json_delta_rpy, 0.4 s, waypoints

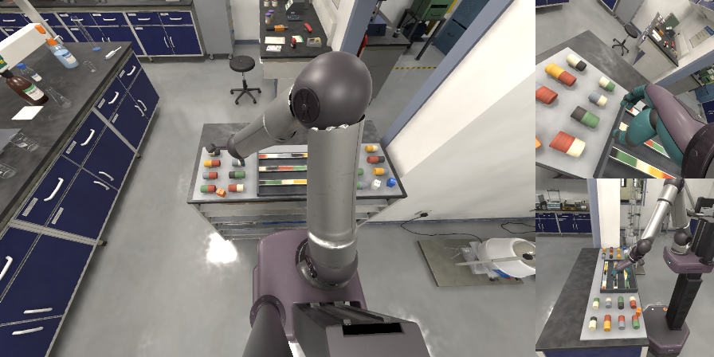R 488 239 170, 0 0 -100, 100 0 0, 49, tips 15 15 124, 24 79 125, 6 79 125, -10 40 66, -21 39 60. Base. Camera 10 152 796, 51 -2 -86, -4 -100 0

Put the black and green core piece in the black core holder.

{"arm": {"position": {"x": 2.2, "y": 41.4, "z": -70.9}, "rotation": {"roll": 0.2, "pitch": -0.3, "yaw": -0.1}, "thumb": {"thumb_x": 0.2, "thumb_y": 0.6, "thumb_z": 0.1}, "middle": {"middle_x": 0.0, "middle_y": -0.7, "middle_z": 0.1}, "ring": {"ring_x": 0.0, "ring_y": 0.0, "ring_z": 0.1}, "little": {"little_x": 0.4, "little_y": 0.2, "little_z": 0.2}}}
